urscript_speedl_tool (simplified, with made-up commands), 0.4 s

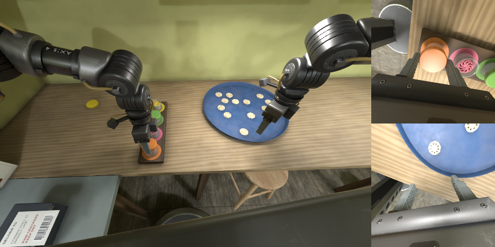R 297 407 318, 0 100 0, 75 0 66, 78. L -140 465 273, 1 99 -12, -9 12 99, 58. Base. Head -9 52. Camera 544, 0 78 62, 100 0 0

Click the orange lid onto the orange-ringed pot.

right: speedl(in_tool([0.000, 0.000, 0.000, 0.00, 0.00, 0.00]), a=5)
right: rq_move(75)
left: speedl(in_tool([0.000, 0.000, 0.006, 0.00, 0.00, 0.00]), a=5)
left: rq_move(132)
set_base([0.000, 0.000, 0.000])
set_head([0.00, 0.00])
